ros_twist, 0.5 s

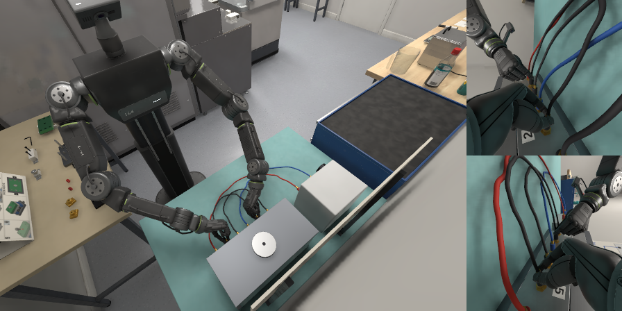R 642 -7 66, 70 0 -72, 0 100 1, 0, tips 15 30 105, 16 46 106, 6 38 54, -9 36 47, -19 35 43. L 642 148 63, 70 -1 -71, 1 100 0, 0, tips 14 -33 105, 14 -49 105, 6 -38 53, -8 -36 48, -18 -35 43. Base. Camera 893 -95 921, -52 33 -79, 60 80 -6

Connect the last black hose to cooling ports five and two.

right_twist: {linear: {x: 0.014, y: 0.001, z: 0.001}, angular: {x: 0.00, y: 0.00, z: 0.00}}
right_gripper: {position: 0.000}
right_thumb: {thumb_x: 0.000, thumb_y: 0.000, thumb_z: 0.000}
right_index: {index_x: 0.000, index_y: 0.000, index_z: 0.000}
right_middle: {middle_x: 0.000, middle_y: 0.000, middle_z: 0.000}
right_ring: {ring_x: 0.000, ring_y: 0.002, ring_z: 0.000}
right_little: {little_x: 0.000, little_y: 0.000, little_z: 0.000}
left_twist: {linear: {x: 0.015, y: 0.000, z: 0.001}, angular: {x: 0.00, y: 0.00, z: 0.00}}
left_gripper: {position: 0.000}
left_thumb: {thumb_x: 0.000, thumb_y: 0.000, thumb_z: 0.000}
left_index: {index_x: 0.000, index_y: 0.000, index_z: 0.000}
left_middle: {middle_x: 0.000, middle_y: 0.000, middle_z: -0.003}
left_ring: {ring_x: 0.000, ring_y: 0.000, ring_z: 0.000}
left_little: {little_x: 0.000, little_y: 0.000, little_z: 0.000}
cmd_vel: {linear: {x: -0.001, y: 0.000}, angular: {z: 0.000}}
